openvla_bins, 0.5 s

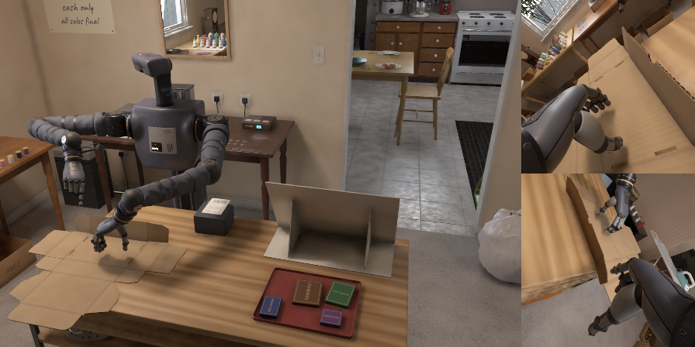R -696 91 1803, -10 94 34, 40 35 -85, 71, tips 15 -12 123, 15 105 124, 7 43 75, -10 39 68, -21 38 60. L -501 249 1606, 2 90 43, 98 5 -17, 62, tips 15 -8 124, 21 -85 125, 4 -86 125, -12 -86 122, -28 -88 109. Base. Camera 945, -3 -90 -43

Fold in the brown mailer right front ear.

127 151 138 129 127 128 190 128 128 128 128 128 128 128 128 128 128 129 127 128 129 127 128 152 140 128 128 128 166 128 128 128 128 128 128 128 128 128 128 128 128 128 128 128 128 128 128
